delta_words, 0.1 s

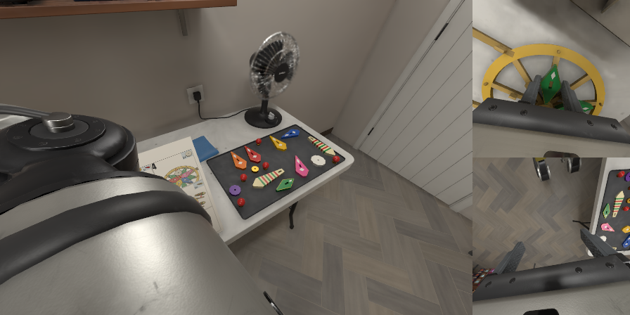R 338 130 56, 0 100 0, -66 0 75, 110. L -475 495 306, 0 100 0, -69 0 -73, 41. Base. Head 49 46. Camera 1269, 0 72 70, 100 0 0

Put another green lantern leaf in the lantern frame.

R right 0 L down 5 tipaway 0 close 10 B500500500 E500500
